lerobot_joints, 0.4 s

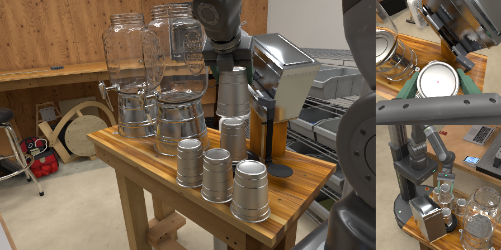R joints 16 19 101 135 -37 73, 491 -175 293, 35 -54 -77, -84 -54 0, 73. Torso joints 472. Camera 20 290 410, 78 -52 -35, -57 -82 -6
{"j1.pos": 16.0, "j2.pos": 18.8, "j3.pos": 101.3, "j4.pos": 134.6, "j5.pos": -36.7, "j6.pos": 73.3, "grip.pos": 66, "t1.pos": 472.5}

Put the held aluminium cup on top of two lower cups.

{"j1.pos": 10.4, "j2.pos": 11.5, "j3.pos": 115.3, "j4.pos": 129.1, "j5.pos": -28.7, "j6.pos": 75.9, "grip.pos": 64, "t1.pos": 472.4}
